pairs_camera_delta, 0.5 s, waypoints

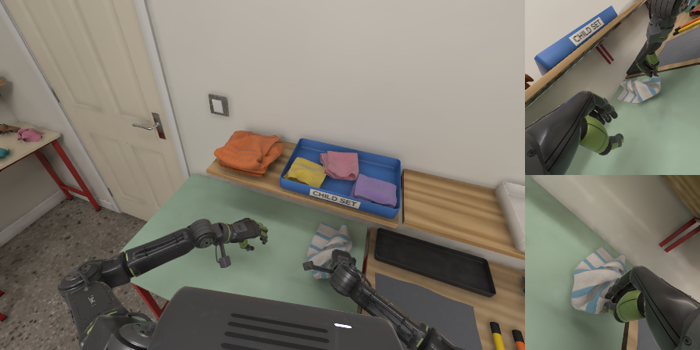R 248 332 890, 4 67 74, 33 -71 62, 0, tips 16 37 125, 21 54 125, 4 50 126, -12 47 121, -27 49 109. L -18 235 869, 29 59 75, -84 53 -10, 30, tips 15 -24 124, 21 -69 125, 4 -69 125, -12 -70 122, -28 -72 109. Base. Camera 923, 0 -75 -67

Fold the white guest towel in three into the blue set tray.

R: position x=-40 y=+13 z=-63 rotation rx=-2.7 ry=-9.6 rz=-7.5 thumb thumb_x=+1 thumb_y=+23 thumb_z=-10 index index_x=-2 index_y=-12 index_z=-5 middle middle_x=+0 middle_y=-8 middle_z=-4 ring ring_x=+0 ring_y=+0 ring_z=+0 little little_x=-1 little_y=+0 little_z=+0 | L: position x=-43 y=-7 z=-10 rotation rx=-1.9 ry=+2.9 rz=+8.1 grip=-1 thumb thumb_x=+0 thumb_y=+0 thumb_z=+0 index index_x=+0 index_y=+0 index_z=+0 middle middle_x=+0 middle_y=+0 middle_z=+0 ring ring_x=+0 ring_y=+0 ring_z=+0 little little_x=+0 little_y=+0 little_z=+0 | base forward=+0 left=+0 turn_left=+0.0
